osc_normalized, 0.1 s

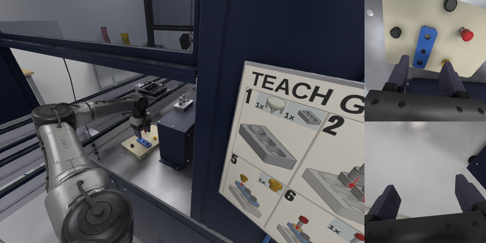R 221 -130 629, 0 0 -100, 0 100 0, 94. L 22 783 871, 0 0 -100, 64 77 0, 52. Base. Head 85 33. Camera 168 89 1377, 7 84 -54, 100 -9 0

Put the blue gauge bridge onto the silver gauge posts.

[0.000, 0.000, 0.000, 0.000, 0.000, 0.000, -1.00, -0.003, -0.003, -0.030, 0.000, 0.000, -0.036, -0.12, 0.000, 0.000, 0.000, 0.000, 0.000]
